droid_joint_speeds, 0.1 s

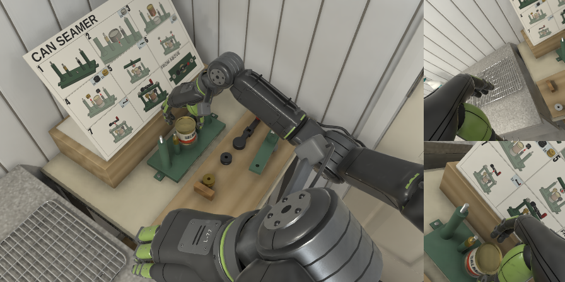R joints 36 34 2 69 40 -74 -19, 588 -451 116, 0 0 -100, 99 10 0, 64, tips 15 7 124, 24 86 125, 6 86 125, -10 41 59, -21 39 53. L joints 128 9 -91 114 -90 89 -75, 357 -56 396, 0 0 -100, -100 0 0, 96, tips 15 12 123, 21 -106 124, 4 -106 125, -13 -107 122, -28 -104 102. Torso joints 477. Base. Camera 285 63 825, 24 -55 -80, -92 -39 -1

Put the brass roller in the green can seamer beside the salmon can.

[-0.51, -0.07, 0.20, 1.13, -0.33, -0.48, 0.87, 0.33, -0.001, 0.013, 0.000, 0.000, 0.000, 0.000, 0.000, 0.000, 0.000, 0.001, 0.004, 0.016, 0.000, 0.000, 0.000, 0.01, 0.00, 0.01, -0.02, 0.01, 0.01, -0.02, 0.00, 0.000, 0.000, 0.000, 0.000, 0.000, 0.000, 0.000, 0.000, 0.000, 0.000, 0.000, 0.000, 0.000, 0.000, 0.000, -0.006, 0.000, 0.000, 0.00]
